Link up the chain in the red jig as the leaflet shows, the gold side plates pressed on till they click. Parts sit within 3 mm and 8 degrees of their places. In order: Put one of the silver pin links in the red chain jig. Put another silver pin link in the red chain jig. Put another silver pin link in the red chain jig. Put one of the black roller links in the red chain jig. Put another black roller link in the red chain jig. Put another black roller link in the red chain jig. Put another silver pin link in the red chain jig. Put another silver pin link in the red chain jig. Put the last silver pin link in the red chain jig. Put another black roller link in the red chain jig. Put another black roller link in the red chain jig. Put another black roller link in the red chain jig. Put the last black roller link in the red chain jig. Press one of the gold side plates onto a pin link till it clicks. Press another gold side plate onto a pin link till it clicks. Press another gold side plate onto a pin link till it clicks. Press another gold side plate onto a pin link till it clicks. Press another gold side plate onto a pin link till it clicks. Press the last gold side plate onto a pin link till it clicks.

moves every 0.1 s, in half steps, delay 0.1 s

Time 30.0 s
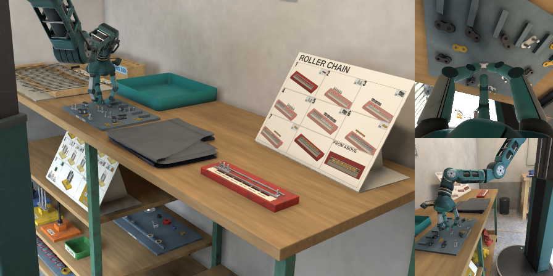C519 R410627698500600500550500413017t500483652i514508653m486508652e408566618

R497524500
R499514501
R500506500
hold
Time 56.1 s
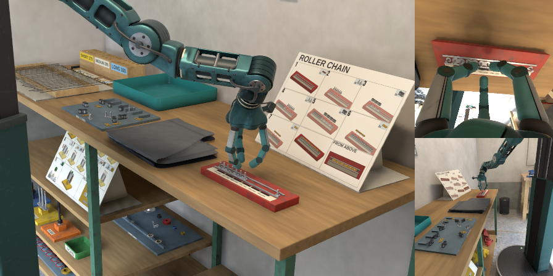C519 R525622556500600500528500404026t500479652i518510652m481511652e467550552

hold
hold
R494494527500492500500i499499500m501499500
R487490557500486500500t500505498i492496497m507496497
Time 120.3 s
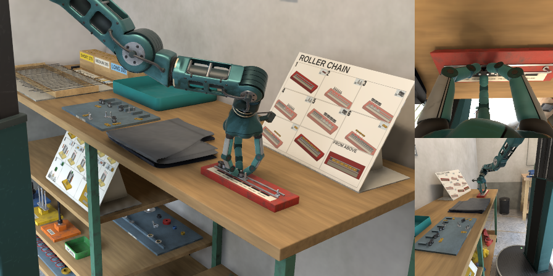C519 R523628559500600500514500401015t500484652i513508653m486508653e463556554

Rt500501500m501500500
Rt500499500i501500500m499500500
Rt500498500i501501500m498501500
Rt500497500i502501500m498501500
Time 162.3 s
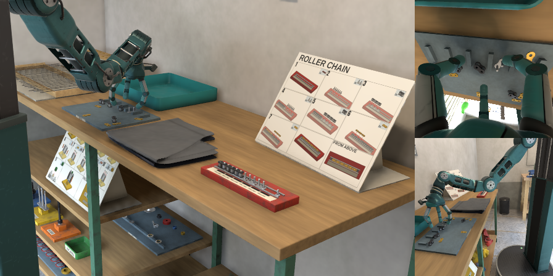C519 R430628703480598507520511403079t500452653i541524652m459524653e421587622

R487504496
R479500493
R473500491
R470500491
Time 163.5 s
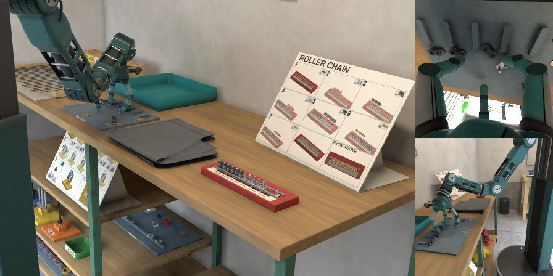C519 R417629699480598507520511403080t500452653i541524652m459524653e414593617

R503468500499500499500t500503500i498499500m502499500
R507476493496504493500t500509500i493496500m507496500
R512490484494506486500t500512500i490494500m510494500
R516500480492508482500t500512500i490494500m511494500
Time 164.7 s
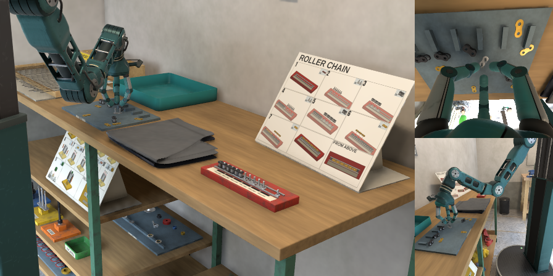C519 R424625693500600500512500401021t500482653i517510653m484509653e412594617

Rt500506497i494496497m509495496
Rt500501500i498499500m501499500
hold
hold
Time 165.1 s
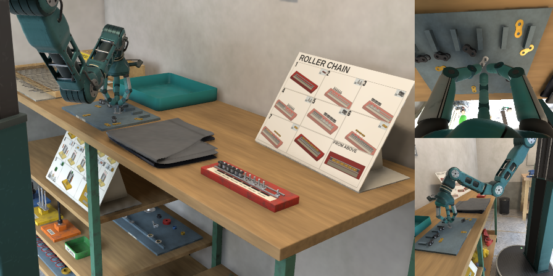C519 R424625693500600500513500401009t500487651i512507651m490506651e412594617

hold
hold
R503504497500502500500t500499500i501501500m498501500
R504508496
R504516496500502500500
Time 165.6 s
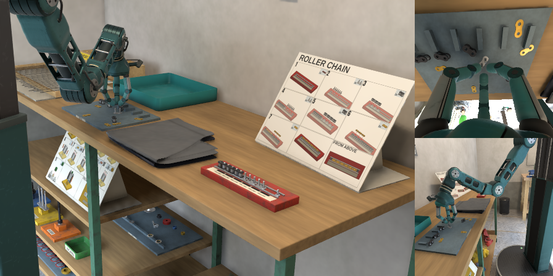C519 R424625693500600500512500401014t500485653i513507652m487507653e412594616

R501522499t500499500
R500526500
R500522500
R500514500
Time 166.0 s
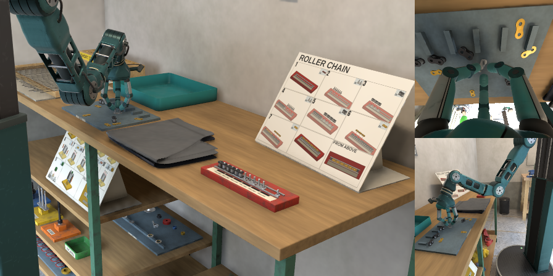C519 R424629692500600500511500401016t500484653i514508652m486508653e411595615

R500508500
hold
hold
Rt500503500i498499500m503498500
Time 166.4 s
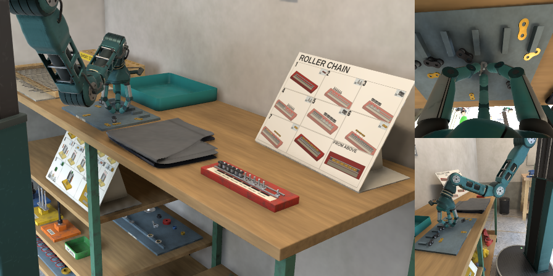C519 R424631692500600500511500401016t500484653i514508652m486508653e411595614

Rt500506500i496498500m505497500
hold
Rt500506500i496498500m505497500
Rt500506500i496497500m505497500
Rt500501500i496497500m501499500
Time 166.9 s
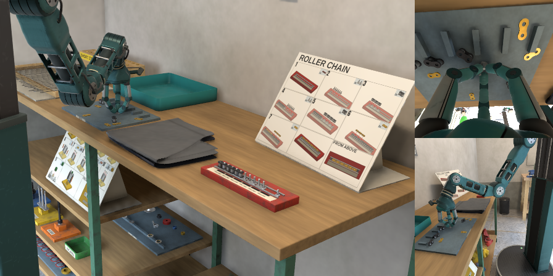C519 R424631692500600500511500401007t500489653i511506653m490506653e411595614

Rt500502499i499499499m502499498
Rm502499498
Rt500502498
hold
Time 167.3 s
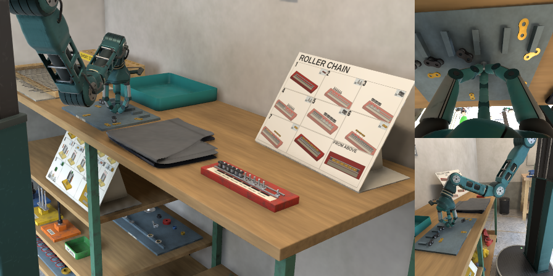C519 R424631692500600500511500401004t500490653i509505653m492505653e411595614

hold
R499490499t500503499i499499499
R499480499t500504499i498498499m503498499
R501468499
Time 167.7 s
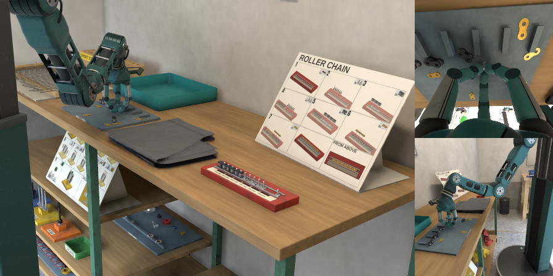C519 R424630692500600500511500401004t500490653i509505652m492505653e411595614

R506464494m503498498
R519470477499506501500i498498499
R534480455499510501500i498498499m502498499
R551488429500514500500
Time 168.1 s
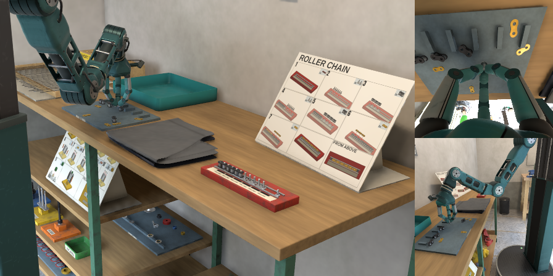C519 R426624690500600500510500400003t500490653i509505652m493504652e412595615

R560490417500516500500
R564490409497516500500
R567488409497516500500t500504498i499498499m501499499
R567490409499516499500i499498499m500499499
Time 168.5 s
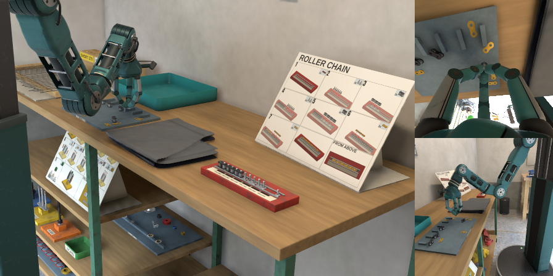C519 R438621674500600500499500400002t500490653i509505652m493504652e416600605

R567492409499516499500i499498499m500499499
R567496409497516500500i499498499m500499499
R566498411499516501500i499498499m501498500
R566500411500516500500i499498499m501498500
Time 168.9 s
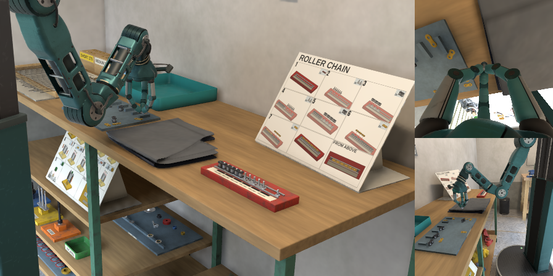C519 R452620655500600500487500401003t500491653i509505652m492504652e420604595

R566500411499516499500t500504498i499498499m501498500
R567500409497516500500i499498499m501498499
R567500409497516500500i499497499m500499499
R567500409499516499500i499497499m500499499
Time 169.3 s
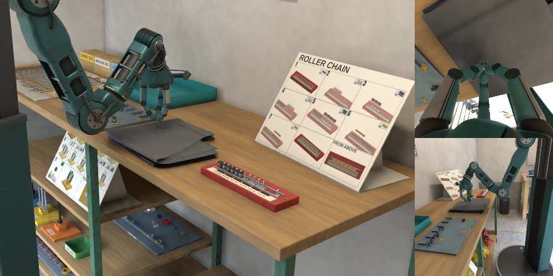C519 R465620636500600500476500403002t500491653i509505652m493504652e424605587

R566500411500516500500i499497499m500499499
R566498411500516500500i499498499m501498500
R566498411499516499500i499498499m501498500
R566498411499516499500i499498499m501498500
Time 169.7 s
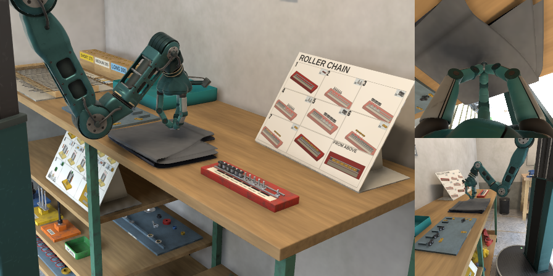C519 R480619617500600501465501406003t500491653i509505652m492504652e429605579

R566498411499516499500i499497499m501498499
R567498409499516499500i499497499m500499499
R566500411497516500500i499498499m500499499
R566498411499516501500i499498499m500499499
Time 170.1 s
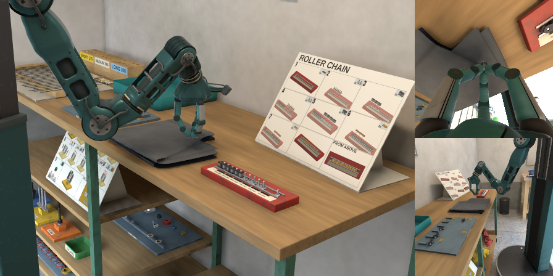C519 R493619598500600500454500411002t500491653i509505652m493504652e435603573

R566498411500516500500i499498499m501498500
R567500409499516499500i499498499m501498500
R564500409499516499500i499498499m501498500
R564500409499516499500i499498499m501498499
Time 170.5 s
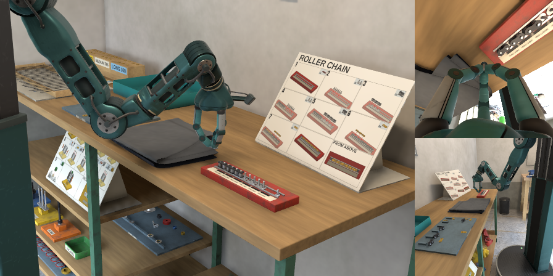C519 R507619580499600500444500417002t500491653i509505652m492504652e444599565

R566500411499516499500i499498499m500498499
R566502411499514499500i499498499m500498499
R566502411500514497500i499498499m500499499
R566502411500516497500i499498499m501498499
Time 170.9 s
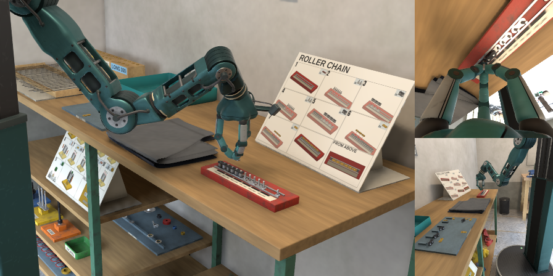C519 R521619561499600500435499424002t500491653i509505652m492504652e453592557

R564502412499516499500i499498500m501498500
R558504422499514499500i499498500m501498500
R548506435499512499500i499498499m501498500
R533508457499510499500i499497499m501498499
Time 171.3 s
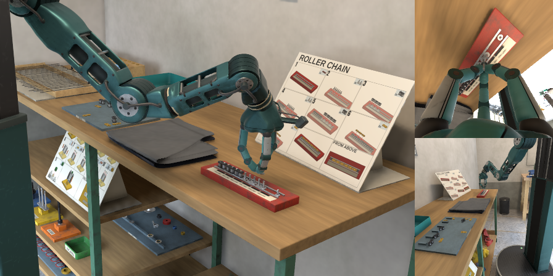C519 R534620542499600500427500431002t500491653i509505652m492504652e461582548

R519506474i499498499m500499499
Ri499498499m500499499
R501500499i499498499m500499499
Ri499498499m501498500
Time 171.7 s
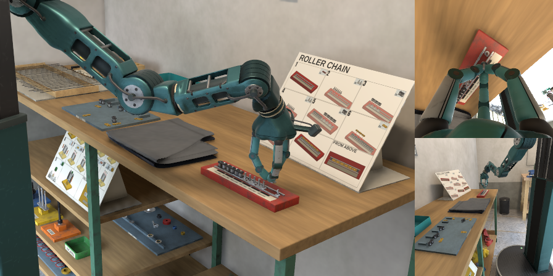C519 R539621536499600500424499435002t500491653i509505652m492504652e465577544

Ri499498499m501498500
Ri499498499m501498500
Ri499498499m501498499
Ri499498499m500498499
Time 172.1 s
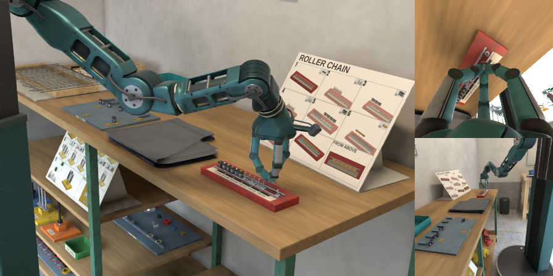C519 R539621536500600500424500435002t500491653i509505652m492504653e465577544

Ri499498499m500498499
Ri499498499m500499499
Ri499498499m501498499
R500500500501500499500i500498499m501499499
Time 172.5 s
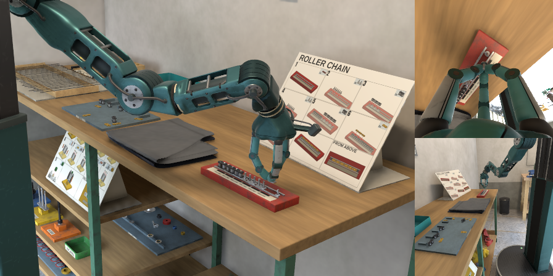C519 R539621536500600500424500435002t500491653i509505652m492504652e465577544

R500508500507496490500t500503499i500498500m500499500
R499518499514492483500i500499500m500499500
R496524496516494480500t500502499i500499500
R496524496515498481500i500499500
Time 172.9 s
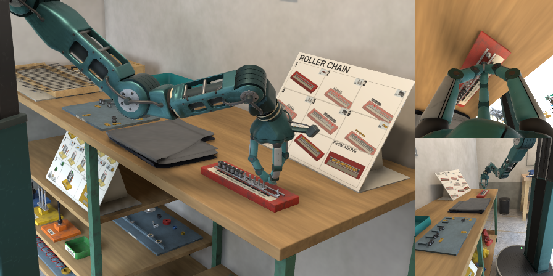C519 R540623536506600504426507433003t500491653i509505652m492505652e462580543

R497520497510500487500i500499500
R499516499i500499500
Ri500499500
R497504500t500502499i500499500
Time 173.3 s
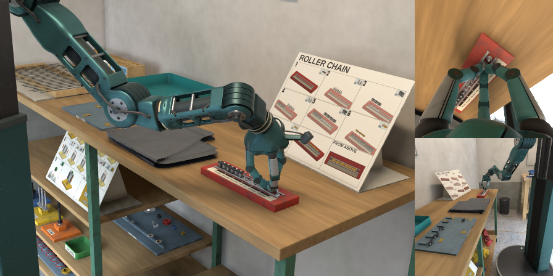C519 R539627536515598512428519433003t500490653i509505652m492505652e457584542

R496500499i500499500
R497500497499500501500i500499500
R500500500495500509500
R504500504488500516500
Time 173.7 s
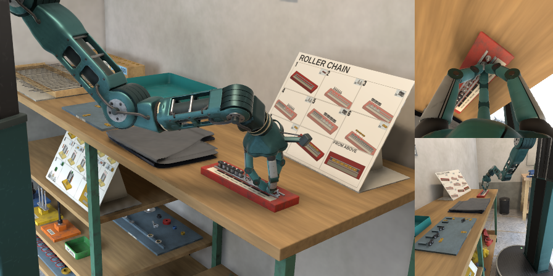C519 R539628535515598511428519433003t500490653i509505652m492505652e457585542

R507500507484500520500
R507500507484498520500
R504500504490500513500
R501500501496500504500
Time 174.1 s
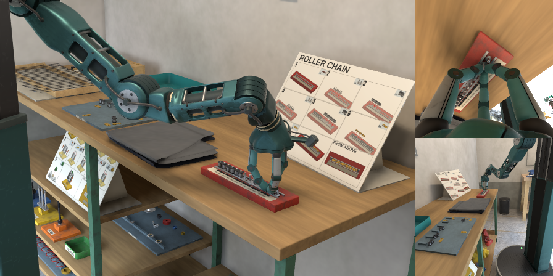C519 R539628536502600502427503432003t500490653i509505652m492505652e463579544

R499500499
hold
hold
hold
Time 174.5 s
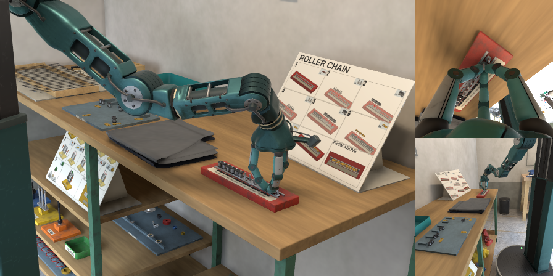C519 R539628536500600500427500432003t500490653i509505652m492505652e464578544

hold
Rt500501500
Rt500501500
Rt500499500i501501500m499501500
Rt500498500i502501500m498501500
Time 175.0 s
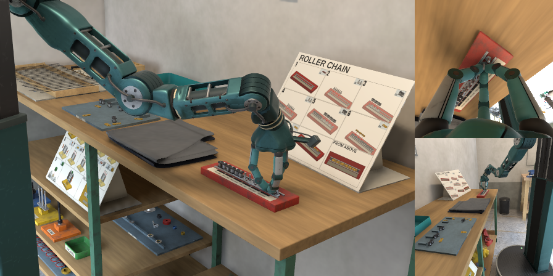C519 R539628536500600500427500432004t500490653i509505652m492505652e464578544

Rt500497500i503502500m497502500
Rt500496500i503502500m497502500
Rt500490499i507504500m493504500
Rt500489499i507504500m492505500
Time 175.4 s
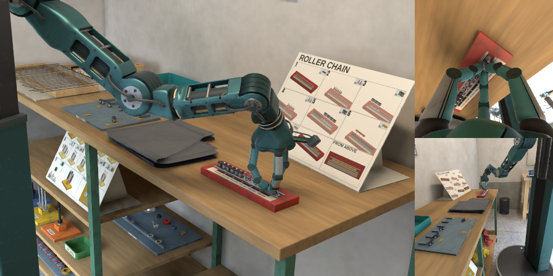C519 R539628536500600500427500432009t500487653i512507652m490506652e464578544

Rt500493499
Rt500498500
hold
hold
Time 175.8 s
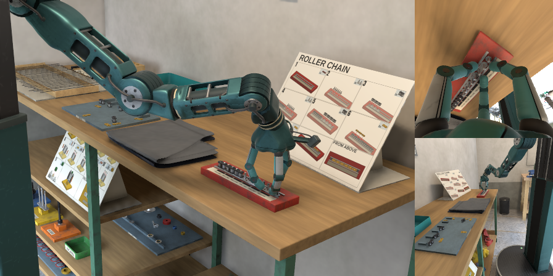C519 R539628536500600500427500432026t500478652i518511652m482510652e464578544

R500494500
R500484500
R500474500
R500466500
R500472500
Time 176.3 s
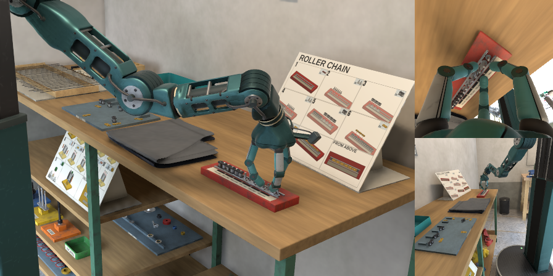C519 R540625536500600500427500432027t500479652i519511652m482511652e464578544

R500484500
hold
hold
hold
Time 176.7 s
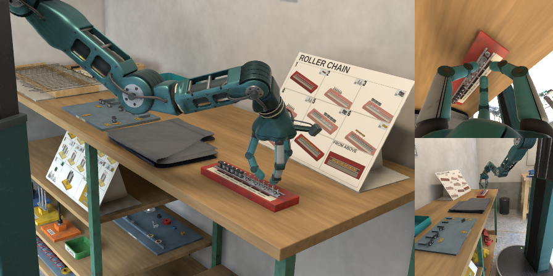C519 R540622536500600500427500432027t500479652i519511652m482511652e465577544

hold
R484494523500492500500t500494500i505503500m495503500
R466490548500482500500t500489500i510506500m490506500
R449492573500476500500t500484500i514508500m486508500
R438494585500474500500t500482500i516509500m484509500
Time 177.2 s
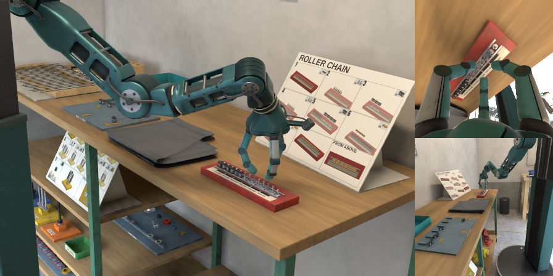C519 R535620542501600500433500426040t500471652i524514652m476514652e463580546

R433496594500474500500t500483500i515509500m484509500
R433496594500474503500
R434498592500474503500
R433498594500474503500
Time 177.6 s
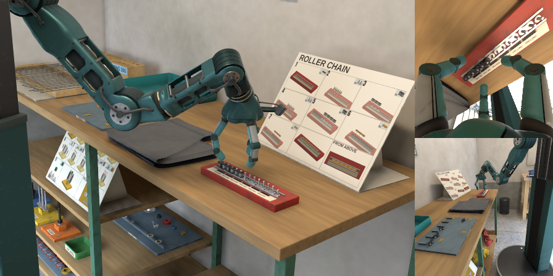C519 R521619561501600499448500415077t500453652i540523653m460523652e455591555

R433498594501474501500
R434498595501474501500
R436500593501472501500
R434500592500472503500
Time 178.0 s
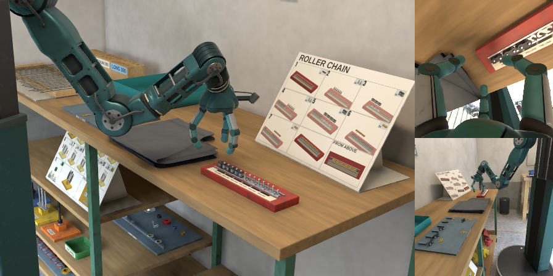C519 R507619581501600500465500406080t500452652i541524652m458524652e447597564

R434500592500474503500
R434498592501474501500
R434498592501474501500
R434500592501474501500
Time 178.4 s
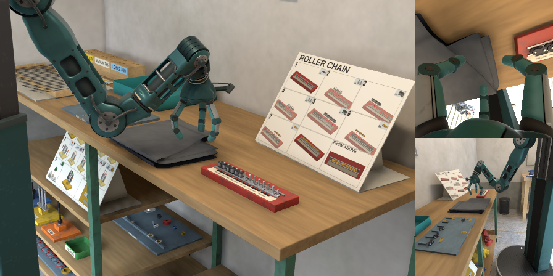C519 R494619600501600500484500401080t500452652i541524652m458524652e440601572

R433500594501474501500
R434502592501474501500
R436500594501474501500
R436500594501474501500
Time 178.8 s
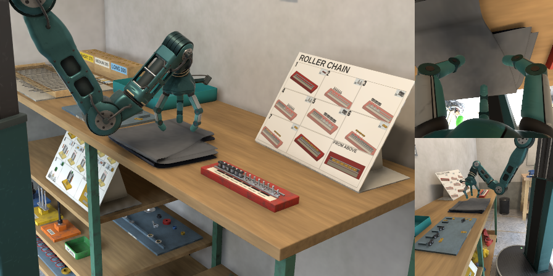C519 R480619619500600500503500400080t500452652i541524652m458524652e434603580

R434500592500472500500
R434502592500472500500
R434502592501474501500
R434502592501474501500
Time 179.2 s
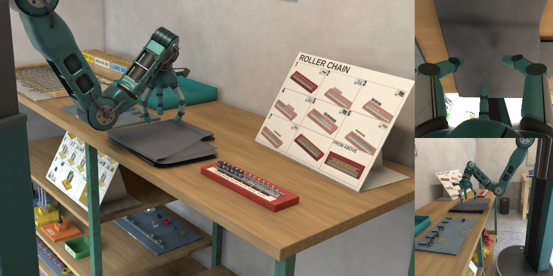C519 R466619639501600499523499403080t500452652i541524652m458524652e430603589

R434502592501474501500
R434502592503474500500
R434500592503474500500
R434502592501474501500
